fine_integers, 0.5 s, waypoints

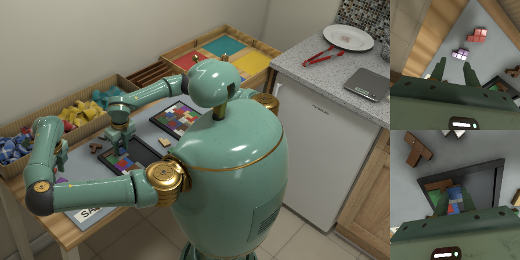R 489 74 44, 0 0 -100, 0 -100 0, 31. L 509 339 86, 0 0 -100, 40 -92 0, 42. Base. Camera -439 812 1215, 46 -59 -67, -73 -67 9
48908,7437,4392,31416,-4,-21,3078,50924,33888,8627,-30715,-6437,34,4190,0,0,0

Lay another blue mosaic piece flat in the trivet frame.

48852,7630,3930,31425,-19,-24,2802,50913,33873,8636,-30714,-6436,33,4190,18,16,-3
